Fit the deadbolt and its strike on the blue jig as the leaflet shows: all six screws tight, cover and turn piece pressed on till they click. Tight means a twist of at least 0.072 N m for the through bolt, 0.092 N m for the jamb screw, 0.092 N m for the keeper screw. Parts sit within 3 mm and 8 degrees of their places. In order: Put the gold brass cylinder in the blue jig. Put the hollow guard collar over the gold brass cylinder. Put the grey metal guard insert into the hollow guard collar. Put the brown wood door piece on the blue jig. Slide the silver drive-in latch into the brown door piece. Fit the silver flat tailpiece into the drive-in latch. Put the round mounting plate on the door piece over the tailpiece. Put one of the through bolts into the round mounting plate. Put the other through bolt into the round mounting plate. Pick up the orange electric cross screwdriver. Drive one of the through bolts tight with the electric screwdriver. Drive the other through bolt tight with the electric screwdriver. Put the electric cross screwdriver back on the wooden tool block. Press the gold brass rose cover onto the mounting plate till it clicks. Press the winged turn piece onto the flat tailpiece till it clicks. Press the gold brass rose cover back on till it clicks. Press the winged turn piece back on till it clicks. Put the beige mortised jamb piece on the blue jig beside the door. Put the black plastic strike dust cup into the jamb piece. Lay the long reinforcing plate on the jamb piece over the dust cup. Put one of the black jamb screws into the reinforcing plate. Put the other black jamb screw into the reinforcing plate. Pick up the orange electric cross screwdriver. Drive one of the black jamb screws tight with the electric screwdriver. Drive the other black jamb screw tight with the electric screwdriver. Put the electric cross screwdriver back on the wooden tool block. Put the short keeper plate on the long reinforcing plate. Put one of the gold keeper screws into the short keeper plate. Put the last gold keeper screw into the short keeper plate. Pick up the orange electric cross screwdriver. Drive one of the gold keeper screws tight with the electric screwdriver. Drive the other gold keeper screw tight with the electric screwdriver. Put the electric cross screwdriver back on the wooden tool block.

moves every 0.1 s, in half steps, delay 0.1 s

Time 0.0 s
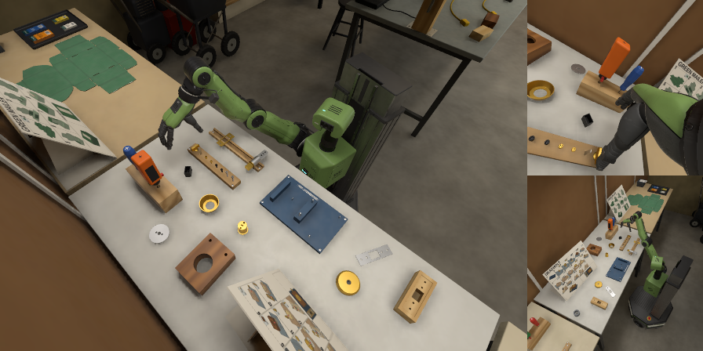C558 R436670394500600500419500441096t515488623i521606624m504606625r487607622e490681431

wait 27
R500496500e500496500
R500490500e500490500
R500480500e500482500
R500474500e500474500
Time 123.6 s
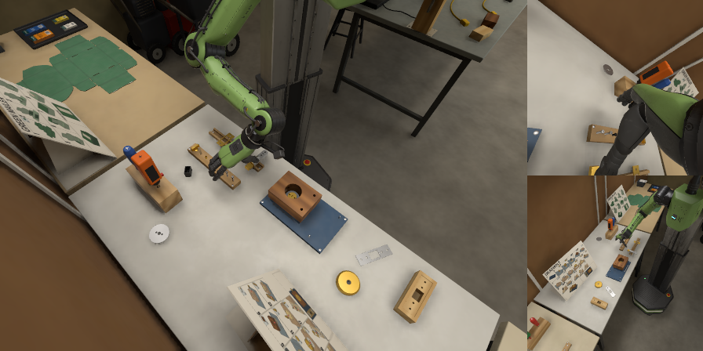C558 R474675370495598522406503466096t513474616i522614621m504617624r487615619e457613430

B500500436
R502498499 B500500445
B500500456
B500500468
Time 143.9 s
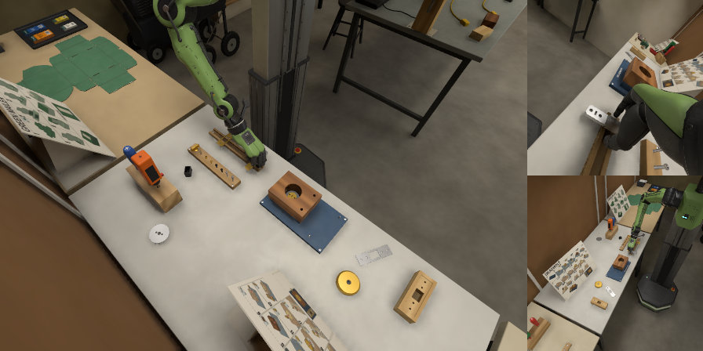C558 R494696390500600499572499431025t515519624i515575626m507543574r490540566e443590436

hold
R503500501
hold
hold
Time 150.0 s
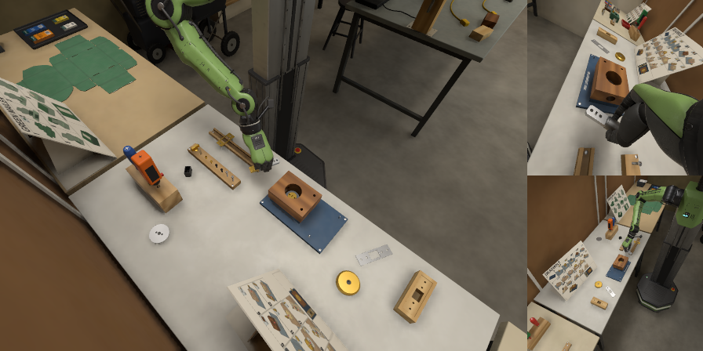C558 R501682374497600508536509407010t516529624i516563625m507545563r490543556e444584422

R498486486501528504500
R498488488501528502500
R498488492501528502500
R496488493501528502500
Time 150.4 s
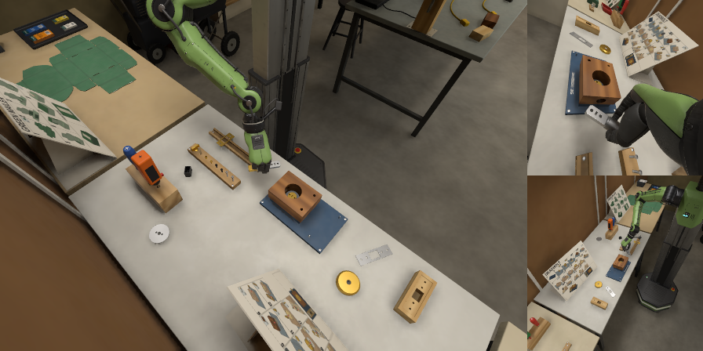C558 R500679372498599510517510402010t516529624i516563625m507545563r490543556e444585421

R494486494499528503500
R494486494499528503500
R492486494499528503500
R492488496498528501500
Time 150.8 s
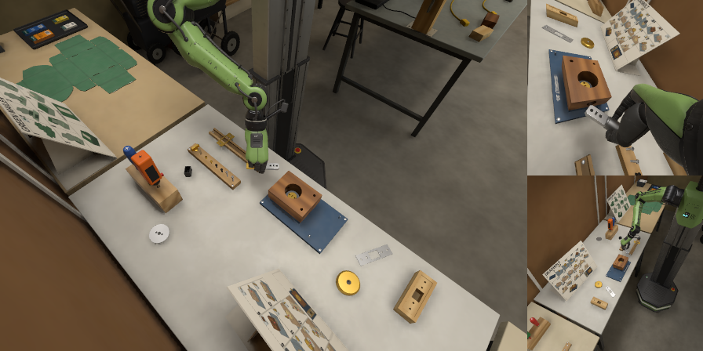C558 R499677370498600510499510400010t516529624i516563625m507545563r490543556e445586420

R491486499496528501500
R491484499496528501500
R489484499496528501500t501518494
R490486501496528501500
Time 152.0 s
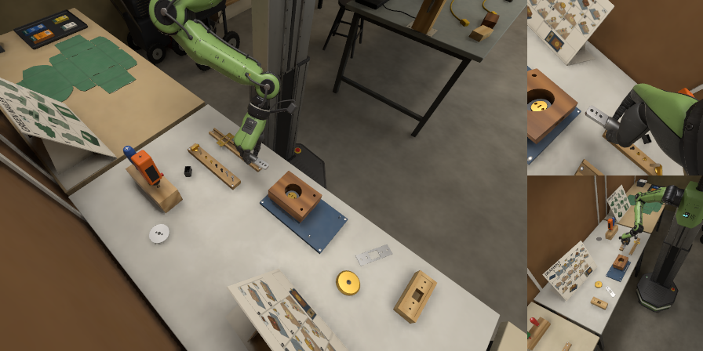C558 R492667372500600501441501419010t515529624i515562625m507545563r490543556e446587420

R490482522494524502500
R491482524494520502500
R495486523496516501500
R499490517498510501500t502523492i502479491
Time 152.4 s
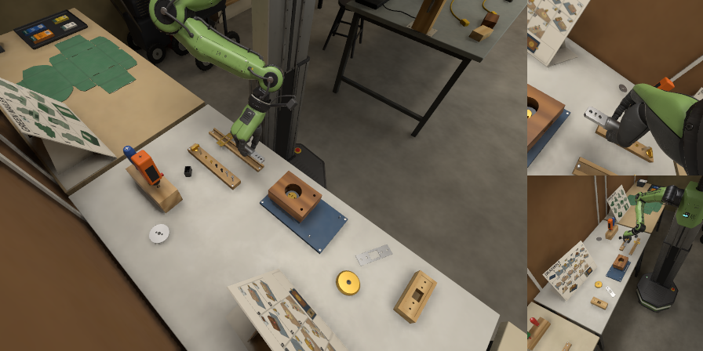C558 R490663377499600498428498431009t515529624i517562625m507545563r490543556e445587421

R499496511
hold
hold
R503500501t503522493i504480493
B500500502
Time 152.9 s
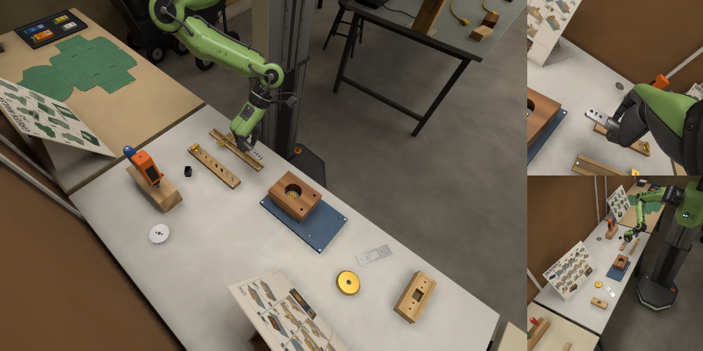C558 R490662378499600498426498432009t515529624i515562625m507545563r490543556e445587422

Rt503520493 B500500511
B500500527
Rt503518494i501480493 B500500539
R504500499 B500500538
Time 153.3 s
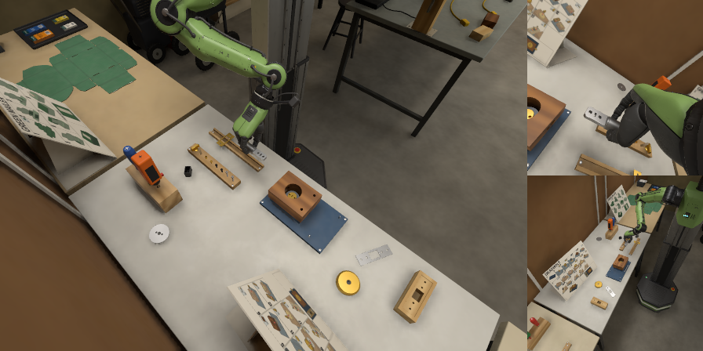C558 R493662377499600498429498430009t515530624i518563625m507545563r490543556e447587419

Ri501482493 B500500524
Rt503516495i502483494
Rt502515496i502485495
R497500503t501514496
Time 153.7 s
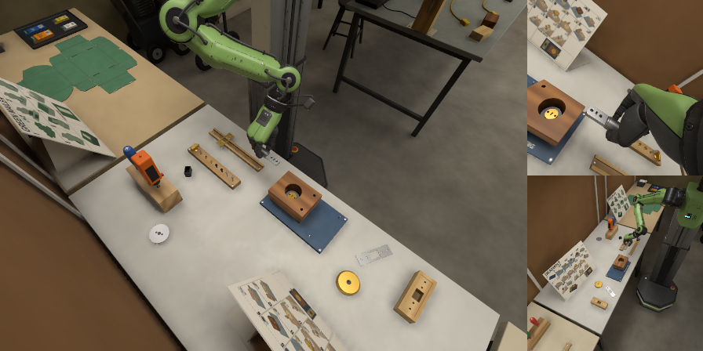C558 R501662373499600498434498425010t516529624i515563625m507545563r490543556e452587412

Ri502486495
hold
hold
Rt501517495i503484494
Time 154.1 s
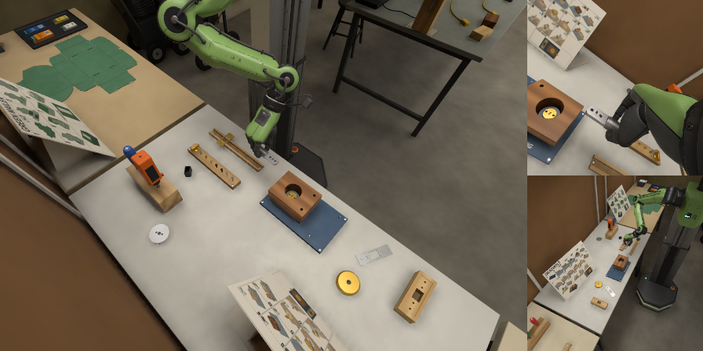C558 R501662374499600498434498425010t516529624i515563625m507545563r490543556e452587413

Rt501519494i503482493
Rt501520494i503481493
Rt502522493i504478492
R500498500500500500500t502523493
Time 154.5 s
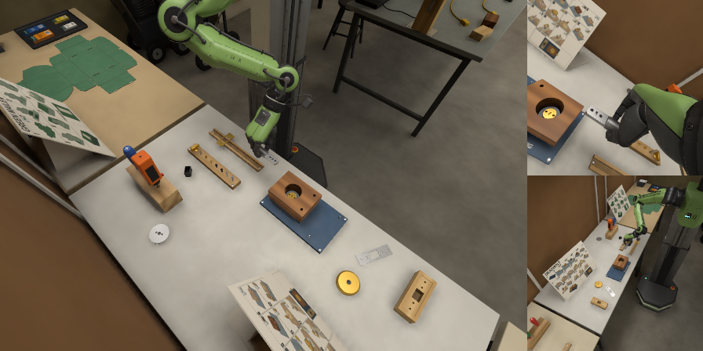C558 R501662374499600498434498425010t516529624i515562625m507545563r490543556e452587413

hold
Rt502521493i502479492
Rt502519494i501480493
Rt502517495i501482494
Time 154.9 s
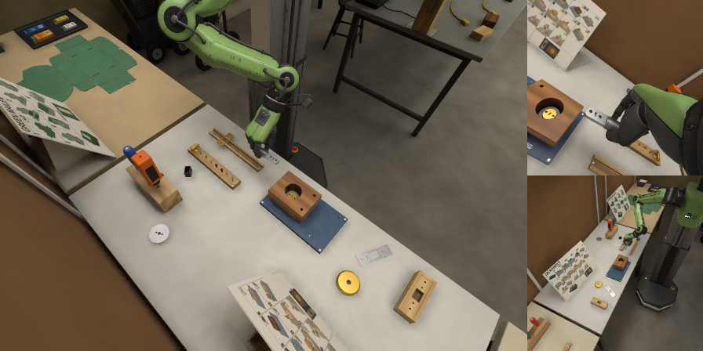C558 R501662374499600498434498425009t515530624i516563625m507545563r490543556e452587412

R503500501t502516495i503483494
R503508501t502514496i503485495e501510502
R500522500t501513496i502486495e500524500
R500538500i502486496e501538502
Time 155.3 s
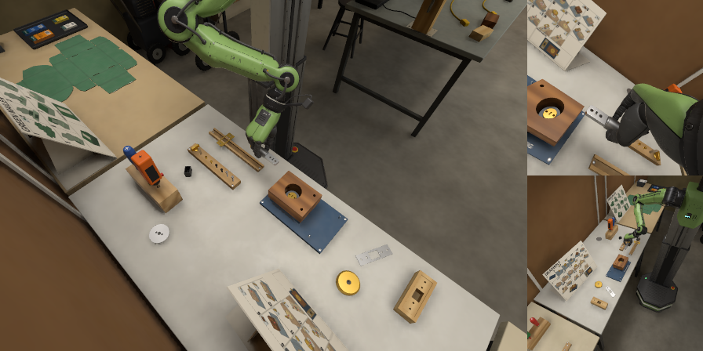C558 R501664374499600498434498425010t516529624i516563625m507545563r490543556e452589413

R501550502i502487496e502550506
R501556502t501514496i502486496e502554508
R501552502e501550504
R503548501e501548502
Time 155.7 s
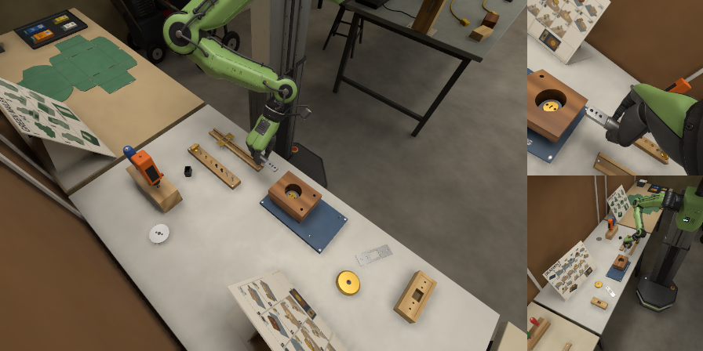C558 R501674373499600499434499425010t516529624i515563625m507545563r490543556e452599413

R503546501e500546500
R501546502e500546500
R501544502e499544498
R501534502t501512497i502487496e498538494
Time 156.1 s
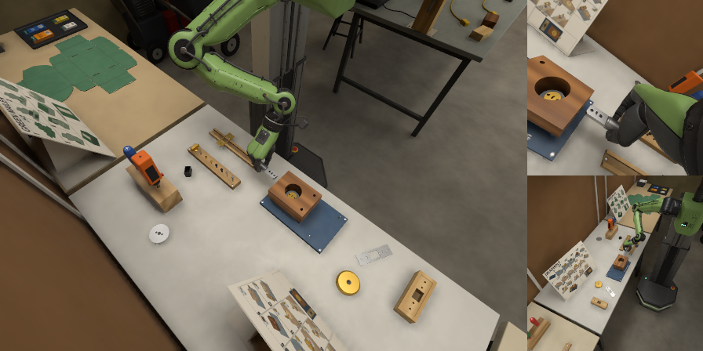C558 R501684374499600499434499425010t516529624i515563625m507545563r490543556e452609413

R501518502
hold
hold
hold
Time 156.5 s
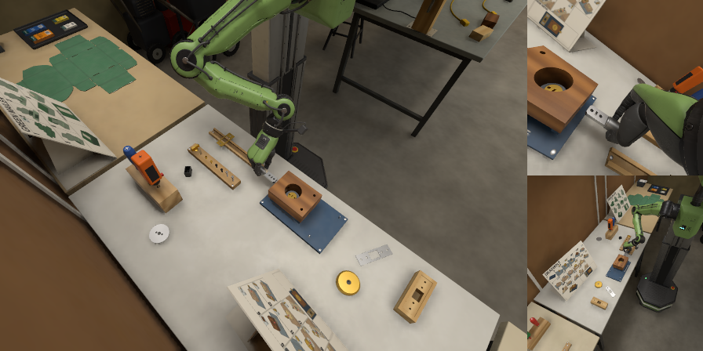C558 R501687374499600498434498425010t516529624i515563625m507545563r490543556e452612413

hold
hold
hold
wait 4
R503500497
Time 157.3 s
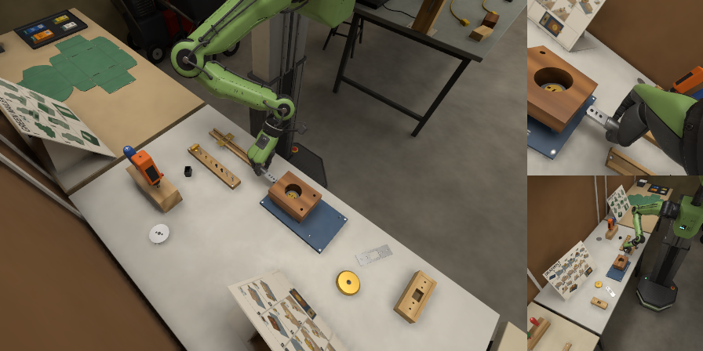C558 R501688374499600498434498425010t516529624i515563625m507545563r490543556e452612413

R506502492497498499500
R511502488
R514500485
R518500484
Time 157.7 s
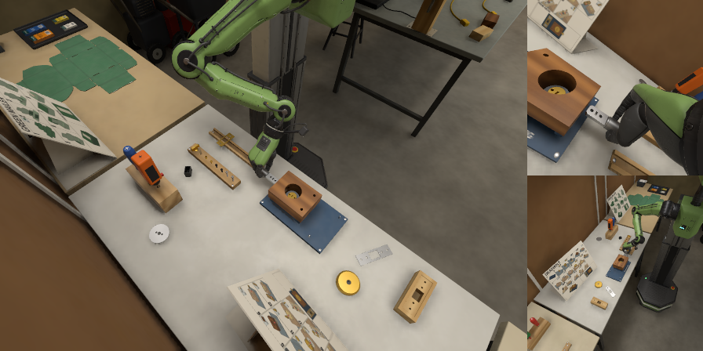C558 R502688372500600498434498424010t516529624i515563625m507545563r490543556e453613413

R518498484t500512497
R519498486
R519498486
R516500484
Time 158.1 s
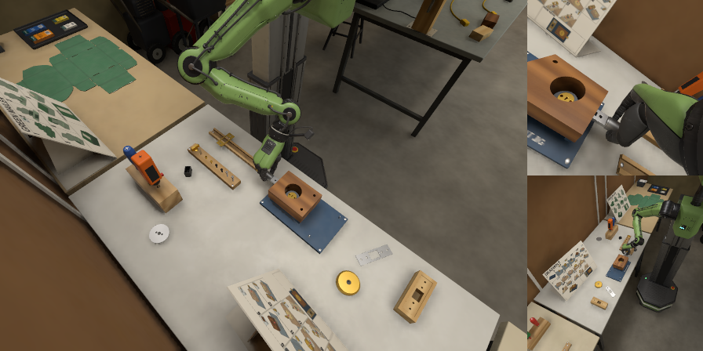C558 R506688368500600497434498425010t515529624i515563625m507545563r490543556e455617413

R516500484
R517498486
R515498489
hold
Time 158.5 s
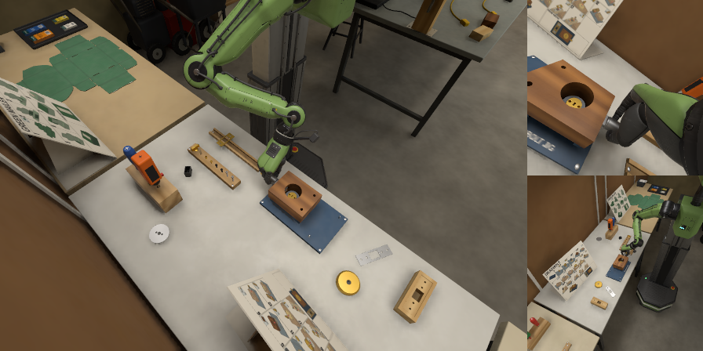C558 R509688365500600497434498425010t515529624i515563625m507545563r490543556e459621413

hold
hold
hold
R502498499
hold
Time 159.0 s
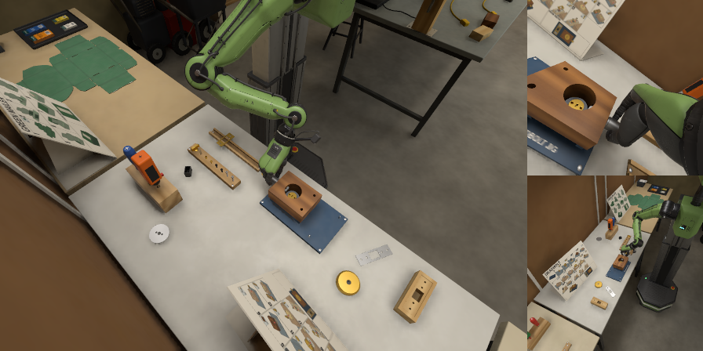C558 R510688365500600497434498424010t515529624i515563625m507545563r490543556e460622413

hold
R501500502
hold
R502500499
R503500497
R505500496
R507500496
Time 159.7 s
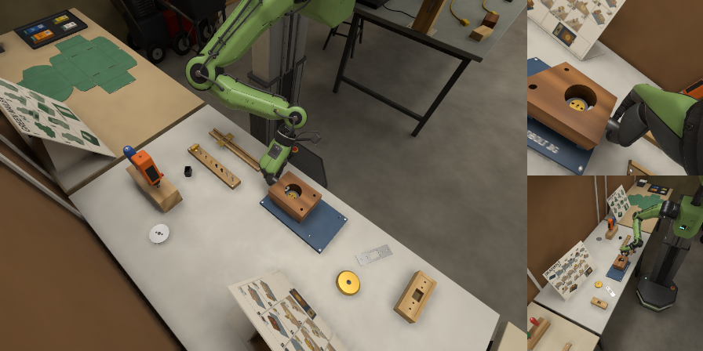C558 R510688364500600497434498424010t515529624i515563625m507545563r490543556e460623413

R507498496
R506498494
hold
hold
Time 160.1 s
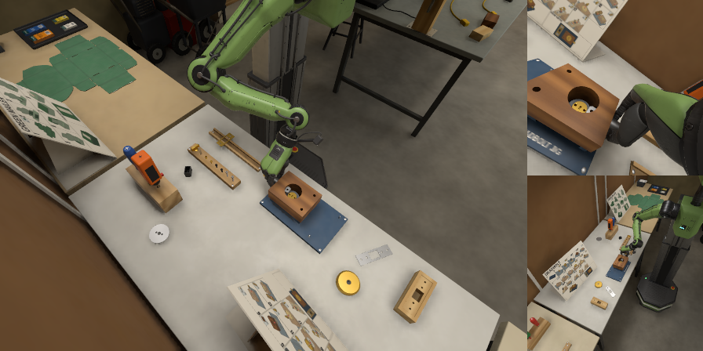C558 R511688363500600498434498425010t514529624i515563625m507545563r490543556e461624412

hold
hold
hold
hold
hold
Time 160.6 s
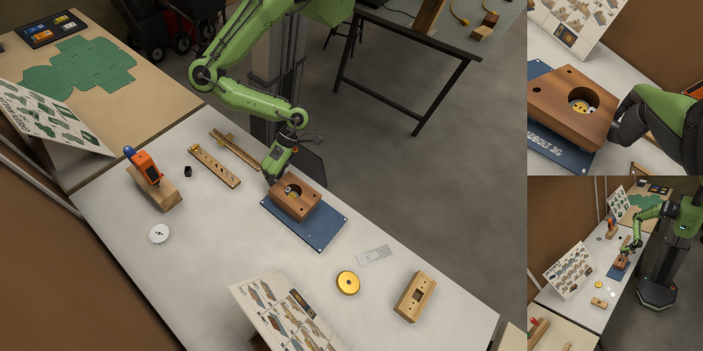C558 R511688363500600497434498425010t514529624i515563625m507545563r490543556e461624412

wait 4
R502500499t503512497i502488496
R501500502
R501498502
R500498500t503514496i502486496
Rt503516495i503485495
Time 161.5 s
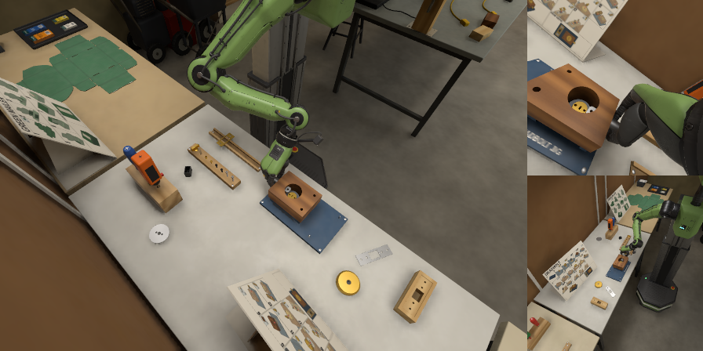C558 R511688363500600497434498424010t515529624i515563625m507545563r490543556e461624412

Ri503484495
R502498499
Rt501515496
R504498499
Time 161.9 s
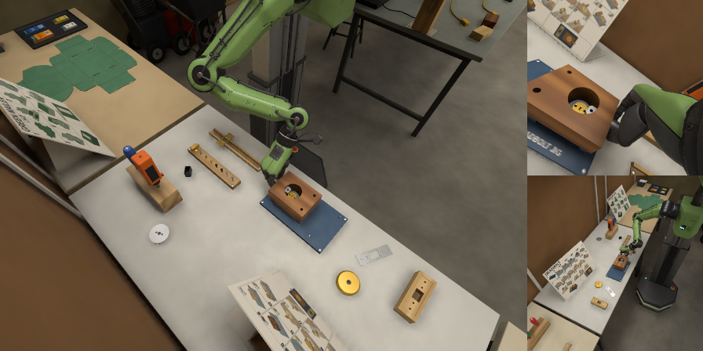C558 R511688363500600497435498424010t516529624i516563625m507545563r490543556e461624412

hold
hold
R502500499t501514496i501485495
hold
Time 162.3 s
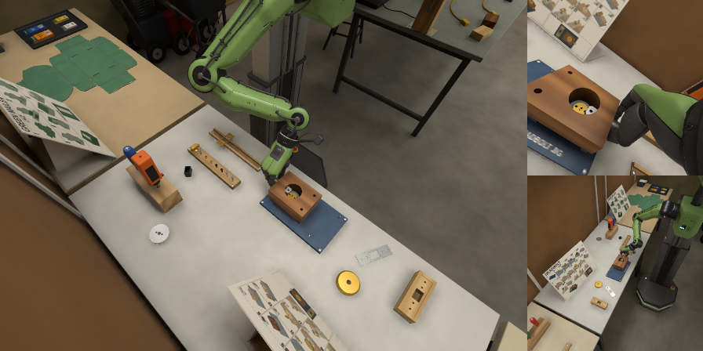C558 R512687363500600497434498425010t516529624i516563625m507545563r490543556e461624412

Ri502486495
R500498500
hold
hold
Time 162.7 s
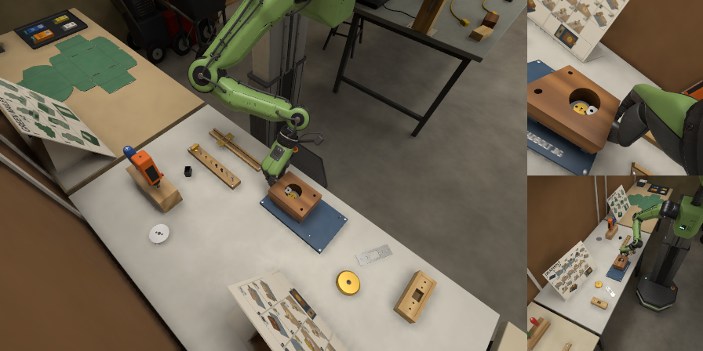C558 R512687363500600497434498425010t516529624i515563625m507545563r490543556e461624412

Rt502517495i503484495
hold
hold
Rt501513497i501487496
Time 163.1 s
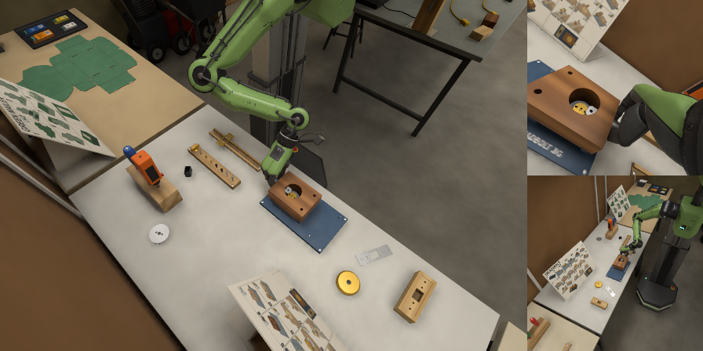C558 R512687363500600497434498425010t516529624i516563625m507545563r490543556e461624412

Rt500504499i500496499
R500500500t500499500i500501500
Rt500498500i500502500
Rt500497500i500503500
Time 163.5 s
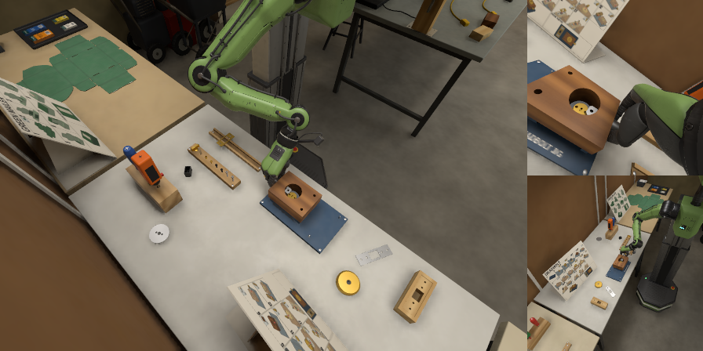C558 R512688363500600497434498425013t515527624i515565626m507545563r490543556e461624412

Rt500496500i500504500
Rt500492500i500510500m500499505r500498504
Rt500494500m500498507r500499505
Ri500507500m500498507r500499505
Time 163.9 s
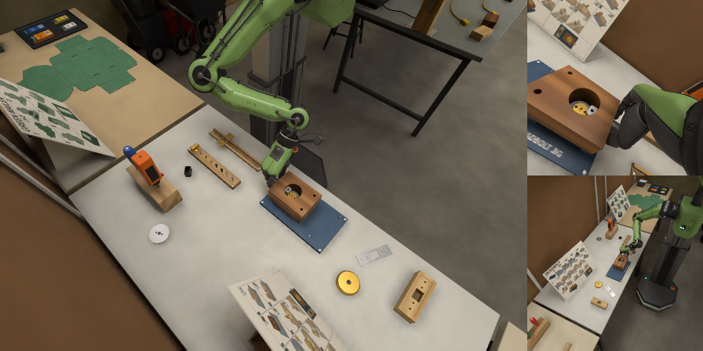C558 R512687363500600497434498425023t515520624i515573625m507543567r490541559e461624412

Ri500504500m499500506r500499506
Rm499501504r500499505
Rr500499504
Rm500500502
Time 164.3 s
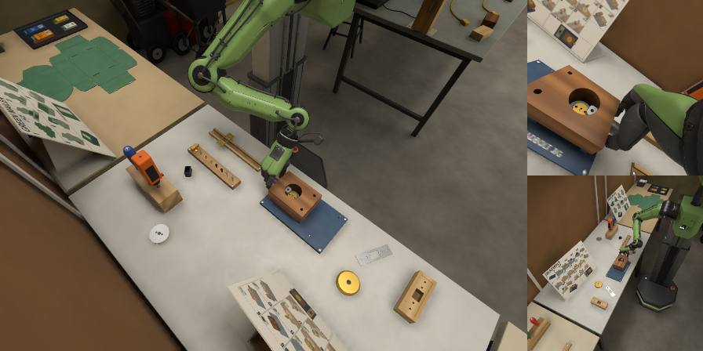C558 R512687363500600497434498425026t515519624i515577625m506543573r490540565e461624412

Ri500499500m500500501
R501500502
R497500505i500498500
R492502509
R487502512i500498500
R484502516
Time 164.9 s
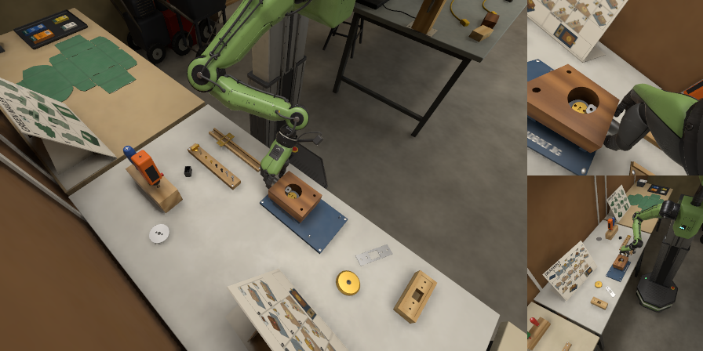C558 R511688364500600497434498424025t515519624i515575625m506543574r490540566e460623413

R484502516
R484504516
R486502515
R485502513
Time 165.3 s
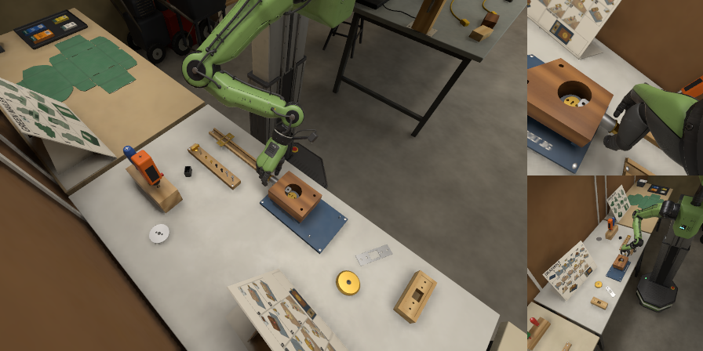C558 R507688367500600497434498424025t515519624i515575625m506543574r490540566e457619413

R492500509
hold
hold
hold
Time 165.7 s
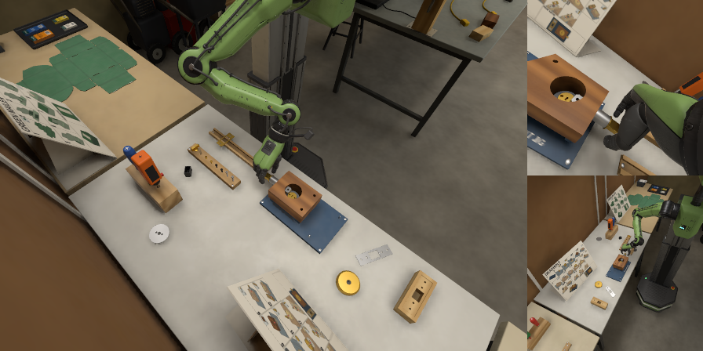C558 R506688368500600497434498424025t515519624i515575625m506543574r490540566e456618413

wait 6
Rt500508500i500492500
Rt500512500i500488500
Rt500512500i500488500
Rt500506500i500494500
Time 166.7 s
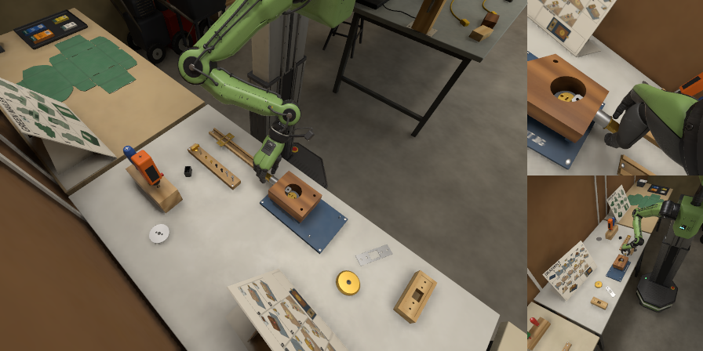C558 R506688368500600497434498425015t515525624i515568626m506543574r490540566e456618413

Rt500503500i500496500
Rt500504498i501493498
Rt501518494i503480493m500500498r500501498
Rt503528488i505471486m500500497r500500497
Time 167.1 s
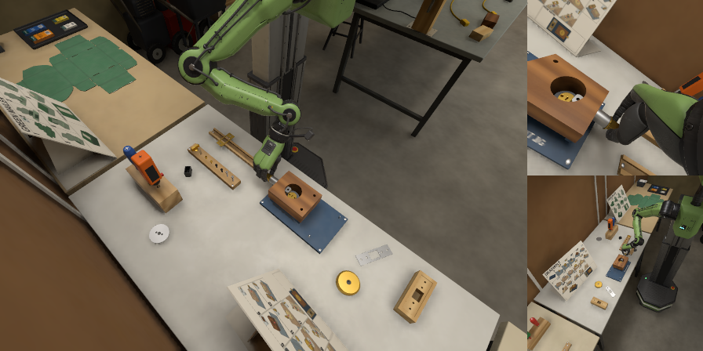C558 R506688368500600497434498425006t515531624i516561626m506543574r490540566e456618413

Rt503527489i505474488m500500497r500500497
Ri505474488m500500497r500500497
Rt502526490m500500497r500500497
Rt502524491i504476490m500500497r500500497
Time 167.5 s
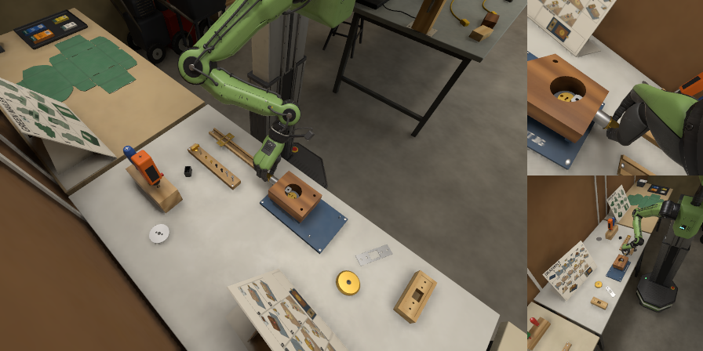C558 R506688368500600497434498425004t515532624i516560625m506544570r490541562e456618413

Rt502522492i504478491m500500497r500501497
Rt502520493i503480492m500500497r500501497
Rt501517494i501481493m500500497r500501497
Rt501516495i502483494m500500497r500501498
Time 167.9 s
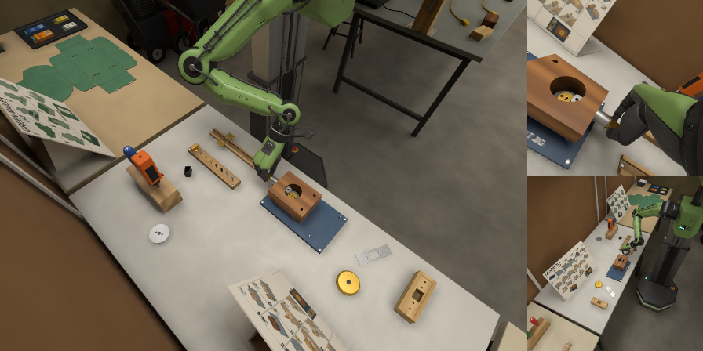C558 R506688368500600497434498425005t516532624i516560625m506544566r490541558e456618413

Rt502515495i503484494
Rt502514496i503485495m500501498r500501499
Rt501513496i502486495
Rt501514496i502485495
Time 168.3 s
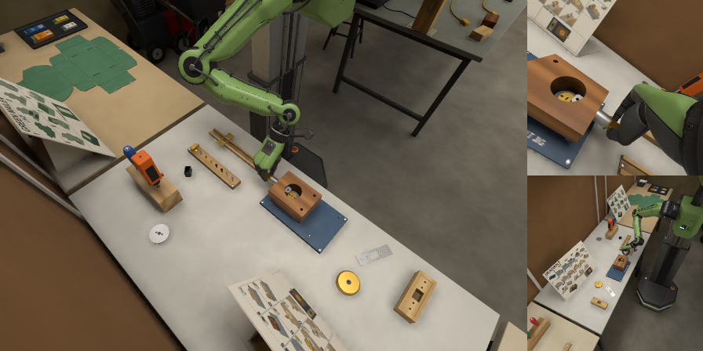C558 R506688368500600497434498425006t516532624i516560626m506544563r490543556e456618413

hold
Rt502515495
R502496499
R504496499
R505496496
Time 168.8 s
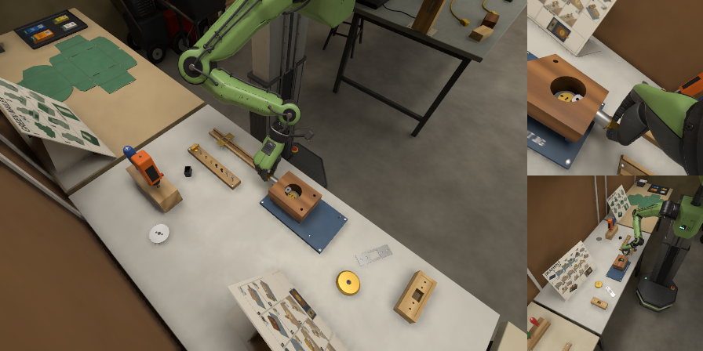C558 R506688368500600497434498425006t516532624i516560626m506545563r490543556e456618413

R507496496
R507496496
R508498493
R510500491
